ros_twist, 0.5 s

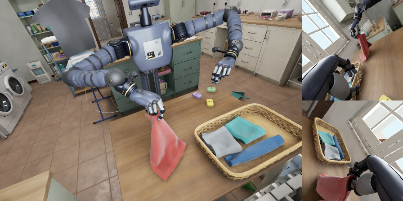R 615 -189 195, 29 10 -95, 63 73 27, 0, tips 17 44 122, 24 58 125, 5 54 124, -10 43 56, -22 42 51. L 489 202 164, 23 -41 -88, -41 78 -47, 30, tips 15 -25 124, 24 -69 125, 7 -69 125, -10 -40 66, -21 -39 59. Base. Camera 1017 -300 584, -78 19 -59, 34 93 -15

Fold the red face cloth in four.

right_twist: {linear: {x: -0.070, y: 0.002, z: 0.032}, angular: {x: -0.24, y: 0.10, z: 0.55}}
right_gripper: {position: 0.000}
right_thumb: {thumb_x: 0.000, thumb_y: 0.000, thumb_z: 0.000}
right_index: {index_x: 0.000, index_y: 0.000, index_z: 0.000}
right_middle: {middle_x: 0.000, middle_y: 0.000, middle_z: 0.000}
right_ring: {ring_x: 0.000, ring_y: 0.000, ring_z: 0.000}
right_little: {little_x: 0.000, little_y: 0.000, little_z: 0.000}
left_twist: {linear: {x: 0.000, y: 0.000, z: 0.000}, angular: {x: 0.00, y: 0.00, z: 0.00}}
left_gripper: {position: 0.030}
left_thumb: {thumb_x: 0.000, thumb_y: 0.000, thumb_z: 0.000}
left_index: {index_x: 0.000, index_y: 0.000, index_z: 0.000}
left_middle: {middle_x: 0.000, middle_y: 0.000, middle_z: 0.000}
left_ring: {ring_x: 0.000, ring_y: 0.000, ring_z: 0.000}
left_little: {little_x: 0.000, little_y: 0.000, little_z: 0.000}
cmd_vel: {linear: {x: 0.000, y: 0.000}, angular: {z: 0.000}}
